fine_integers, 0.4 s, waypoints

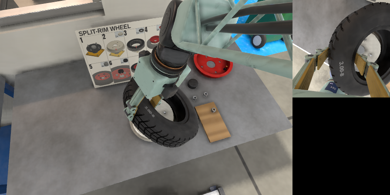R 630 -139 1029, 1 30 -95, -1 -95 -30, 88. Base. Camera 450 -39 1575, 35 -23 -91, -52 -85 1
63033,-13933,102855,-28336,110,-165,8765,0,0,0

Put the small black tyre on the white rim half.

63003,-7617,94756,-32235,-1,-297,4955,-7,-19,-3
